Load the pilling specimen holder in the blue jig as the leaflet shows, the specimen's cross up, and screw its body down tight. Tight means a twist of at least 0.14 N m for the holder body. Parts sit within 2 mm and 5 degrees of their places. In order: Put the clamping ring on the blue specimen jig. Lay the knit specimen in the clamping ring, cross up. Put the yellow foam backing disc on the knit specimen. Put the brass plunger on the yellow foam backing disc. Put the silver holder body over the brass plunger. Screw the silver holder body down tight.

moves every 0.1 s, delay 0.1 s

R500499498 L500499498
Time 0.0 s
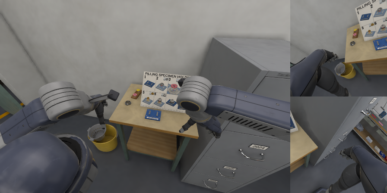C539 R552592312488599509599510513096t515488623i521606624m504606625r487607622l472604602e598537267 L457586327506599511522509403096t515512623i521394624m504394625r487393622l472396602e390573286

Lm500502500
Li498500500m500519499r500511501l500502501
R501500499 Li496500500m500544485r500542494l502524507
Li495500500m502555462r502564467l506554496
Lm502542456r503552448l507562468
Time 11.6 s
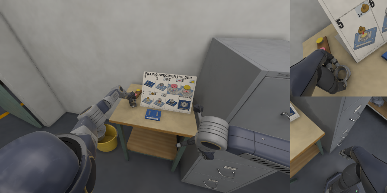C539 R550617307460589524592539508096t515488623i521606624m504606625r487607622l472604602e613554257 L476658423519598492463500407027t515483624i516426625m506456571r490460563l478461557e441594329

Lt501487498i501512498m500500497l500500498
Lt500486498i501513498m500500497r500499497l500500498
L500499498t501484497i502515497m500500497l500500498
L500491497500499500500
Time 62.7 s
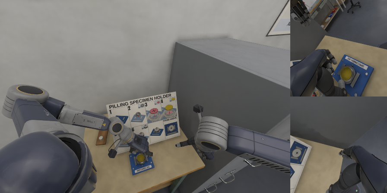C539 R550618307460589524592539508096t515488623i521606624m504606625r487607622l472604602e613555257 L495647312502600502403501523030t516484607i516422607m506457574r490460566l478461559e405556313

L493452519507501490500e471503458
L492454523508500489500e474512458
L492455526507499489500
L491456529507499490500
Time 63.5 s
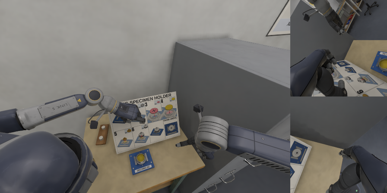C539 R550618307460589524592539508096t515488623i521606624m504606625r487607622l472604602e613555257 L489608336529593524406523525030t516484607i516422607m506457574r490460566l478461559e390560287

L488462535507499495500
L487465536507499497500
L486467538506500498500
L486472540506501501500
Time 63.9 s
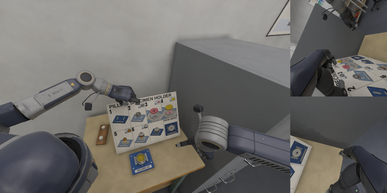C539 R550618307460589524592539508096t515488623i521606624m504606625r487607622l472604602e613555257 L483592352535588533408527527030t516484607i516422607m506457574r490460566l478461559e390560288

L485479543506501504500
L484493543506502506500
L484510541505504509500
L487527535504504510500
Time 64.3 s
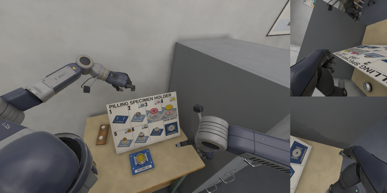C539 R550618307460589524592539508096t515488623i521606624m504606625r487607622l472604602e613554257 L476586371531587539407519532030t516484607i516422607m506457574r490460566l478461559e395557298

L491540527503503510500
L493548518503503508500
L494550512503502506500
L496551508502501504500
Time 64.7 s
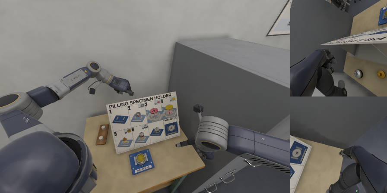C539 R550618307460589524592539508096t515488623i521606624m504606625r487607622l472604602e613554257 L472605383522589541408506538030t516484607i516422607m506457574r490460566l478461559e400560307

L498552506502501503500
L498552505502501503500
L498552503501501502500
L499548502501501501500
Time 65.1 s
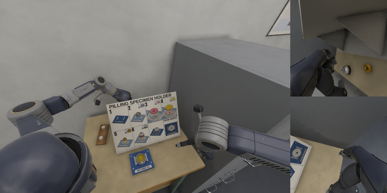C539 R550617307460589524592539508096t515488623i521606624m504606625r487607622l472604602e613554257 L470628386519588543408501539030t516484607i516422607m506457574r490460566l478461559e403571310

L499541501
L499528499501500500500
hold
L501501499
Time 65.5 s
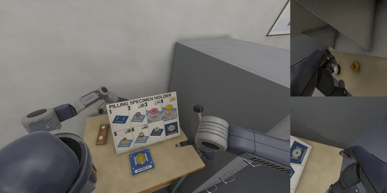C539 R550618307460589524592539508096t515488623i521606624m504606625r487607622l472604602e613554256 L470643387519588543408500540030t516484607i516422607m506457574r490460566l478461559e406581311

hold
hold
Lt500501501i500500502
Lt501504508i499494510
L500498498t501513515i498484516
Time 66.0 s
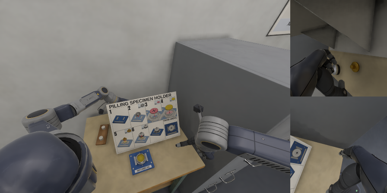C539 R550618307460589524592539508096t515488623i521606624m504606625r487607622l472604602e613554257 L470643387519588543408500540031t516484608i516421609m506457574r490460566l478461559e406581311

Lt498522515i499478514
Lt498522508i501484507
Lt499514501i501491500
Lt500507499i501496499
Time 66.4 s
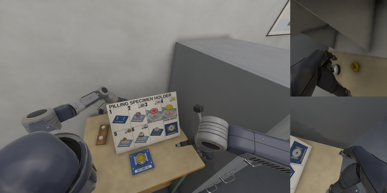C539 R550618307460589524592539508096t515488623i521606624m504606625r487607622l472604602e613554257 L470643387519588543408500540066t515508624i515397625m506457574r490460566l478461559e406581311

hold
hold
hold
hold
L505507497t500487502i500508502
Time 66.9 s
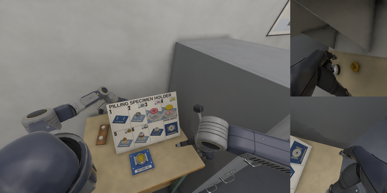C539 R550618307460589524592539508096t515488623i521606624m504606625r487607622l472604602e613554257 L470643387519588543408500540072t515512623i515394624m506457574r490460566l478461559e406581311

L510515495t500484502i500511502
L511521494t500486501i500512501
L509523495501500501500t500491500i500512500
L506521497t500491499i500511499
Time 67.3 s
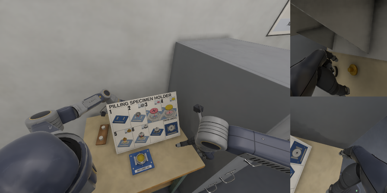C539 R550618307460589524592539508096t515488623i521606624m504606625r487607622l472604602e613554257 L473649386519588543408500540052t515498625i515405626m506457574r490460566l478461559e407584311

L502517498t500489500i500511500
L500510498t500489500i500512500
Lt500489500i500512500
Lt500491500i500512500
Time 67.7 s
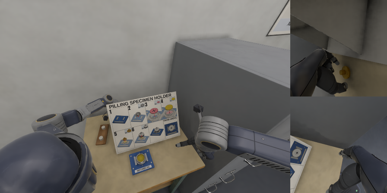C539 R550618307460589524592539508096t515488623i521606624m504606625r487607622l472604602e613554257 L475657385519588544408500540033t515486625i515420625m506457574r490460566l478461559e409588311

Lt500491500i500505500
Lt500498500i500505500
Lt500497500
Lt500497499i500506499m500500499r500500499
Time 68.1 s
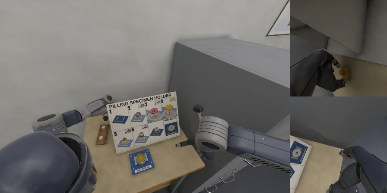C539 R550618307460589524592539508096t515488623i521606624m504606625r487607622l472604602e613554257 L475657385519588544408499540018t515476625i516430625m506457574r490460566l478461559e409588311

Lt500495500i500505500m500500501r500500501
Lt500495500m500500501r500500501
Lt500496500i500503500m500500501r500500501
Lt500495500i500504500
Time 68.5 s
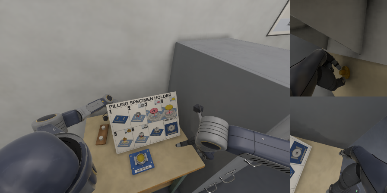C539 R550618307460589524592539508096t515488623i521606624m504606625r487607622l472604602e613554257 L475657385519588544408499540011t515472625i516435625m506457574r490460566l478461559e409588311

Lt500495500i500504500
Lt500495500i500504500
Lt500495500i500505500
Lt499497500i500505500
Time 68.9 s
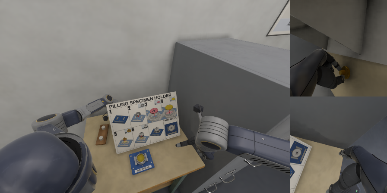C539 R550618307460589524592539508096t515488623i521606624m504606625r487607622l472604602e613554257 L475657385519588544408499540004t515467625i516440625m506457574r490460567l478461559e409588311

Lt500497499i500502499r500500499
Lt500493497i501506497m500500498r500500498l501500499
Lt501490496i502508496m500500497r500500497l501500497
Lr500500497
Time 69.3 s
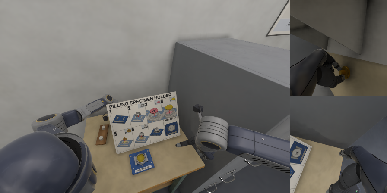C539 R550618307460589524592539508096t515488623i521606624m504606625r487607622l472604602e613554257 L475657385519588544408499540002t515466625i516441625m506457574r490460566l479461559e409588311

Li501508498m500500497r500500497l501500497
Lm500500497r500500497l501500498
Lt501492498m500500497r500500497l501500498
Lm500500497r500500497l500500498
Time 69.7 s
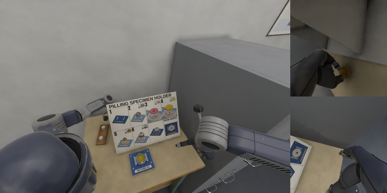C539 R550618307460589524592539508096t515488623i521606624m504606625r487607622l472604602e613554257 L475657385519588544408499540001t515465624i516441625m506456570r490460562l479461556e409588311

hold
L500494499m500500497r500499497l500500498
L500485499
L500475499m500500497r500499498l500499498
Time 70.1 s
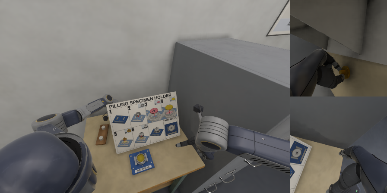C539 R550618307460589524592539508096t515488623i521606624m504606625r487607622l472604602e613554257 L475656385519588544408499540001t515465624i516441625m507456567r490460559l479461553e409588311

L500467499500501500500
L500465498500502500500m500499497r500499499
L500467498
L501477499500501500500r499499499l500499499
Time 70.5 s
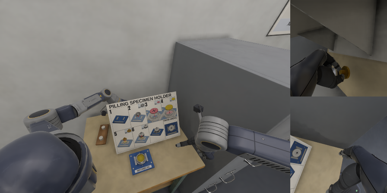C539 R550618307460589524592539508096t515488623i521606624m504606625r487607622l472604602e613554257 L474644385519588544409499541001t515465624i516441625m507456564r490459557l479460552e406581311

L501489499
hold
Lr500498499l500499500
hold
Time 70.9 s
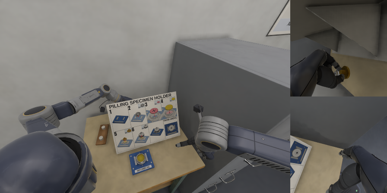C539 R550618307460589524592539508096t515488623i521606624m504606625r487607622l472604602e613554257 L474638385519588543409499542002t515465624i516441625m507455563r490458556l478459551e405578311

L500490498
L499476498500502499500
L498461498500503499500
L498451497500504499500e497482500
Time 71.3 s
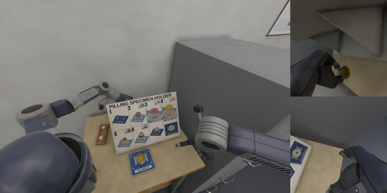C539 R550618307460589524592539508096t515488623i521606624m504606625r487607622l472604602e613554257 L474631385521588543410500544002t515465624i516441625m507455563r490457556l478458551e405575311

L499445495500506498500e499480502
L499443493499507497500
L498444490499508496500
L499446486499509496500
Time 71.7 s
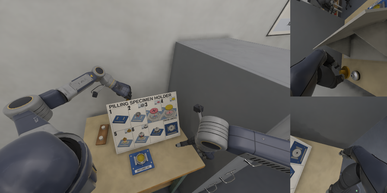C539 R550617307460589524592539508096t515488623i521606624m504606625r487607622l472604602e613554257 L474608383527587540414503551002t515465624i516441625m507455563r490457556l478458551e404566311

L502449479499509495500
L505455472499510494500
L509465465499509494500
L512477459499508494500
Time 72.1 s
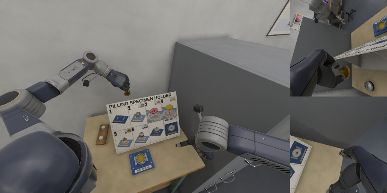C539 R550617307460589524592539508096t515488623i521606624m504606625r487607622l472604602e613554257 L475587373540585535423510563002t515465624i516441625m507455563r490457556l478458551e402559309

L514488454499507496500
L516498450499505497500
L518507448500504499500
L518514448501503500500
